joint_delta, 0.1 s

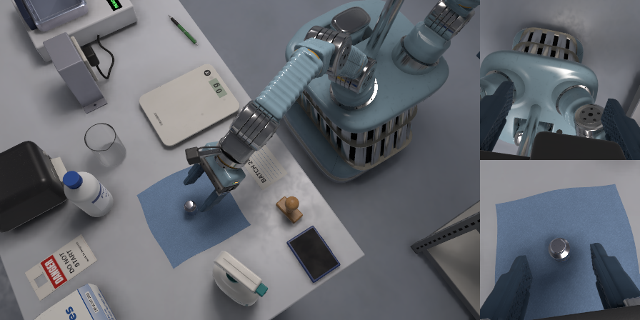R joints 68 12 8 48 -28 67 -153, 226 -823 75, 0 -61 -79, -100 0 0, 61. L joints -75 25 -28 58 -2 114 47, 309 -52 154, 0 0 -100, 0 -100 0, 94. Torso joints 239. Camera 503 -891 895, -33 21 -92, 53 85 0

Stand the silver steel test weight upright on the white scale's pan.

R546516556519476473517497 L500499500502500498500500
